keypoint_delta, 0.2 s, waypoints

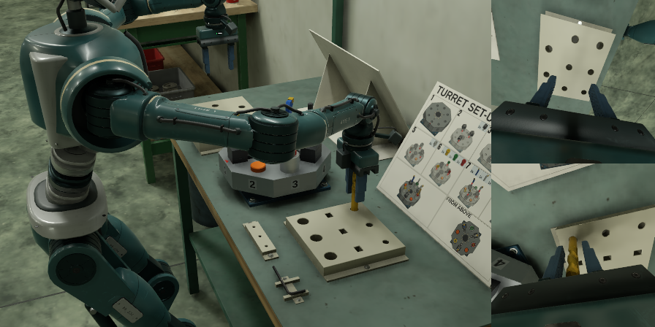R 222 725 1190, 0 100 0, 33 0 -94, 32. L -101 586 1692, 0 100 0, -95 0 -33, 61. Base. Camera 798, -2 47 88, 100 4 0

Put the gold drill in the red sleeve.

R500503500500500500499500500 L500500500501500500501500500 B499500500
